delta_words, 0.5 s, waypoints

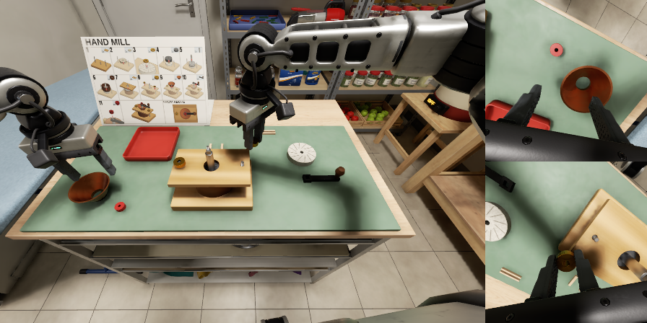R 27 324 349, 0 100 0, -68 0 -73, 25. L -360 362 279, 0 100 0, -98 0 -22, 70. Base. Head -8 49. Camera 473, 0 76 65, 100 0 0

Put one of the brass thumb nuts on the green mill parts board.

R right 41 down 80 away 64 cw 35 close 9 L right 109 up 37 away 14 cw 28 close 26 E500500
